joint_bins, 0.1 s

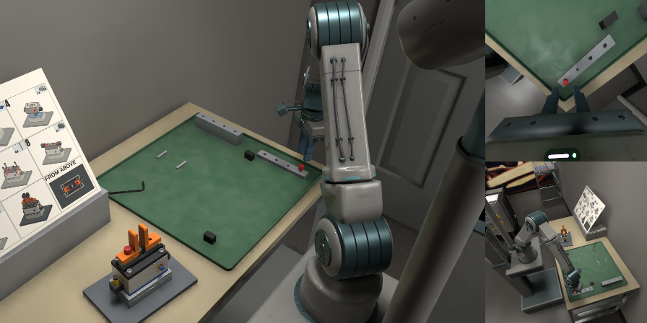R joints 40 35 -18 107 16 41 -119, 356 -396 81, 0 0 -100, 79 -61 0, 28. Torso joints 505. Base. Camera -101 662 922, 41 -67 -62, -81 -58 8

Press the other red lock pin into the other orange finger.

128 129 128 128 128 128 128 65 128 128 128 128
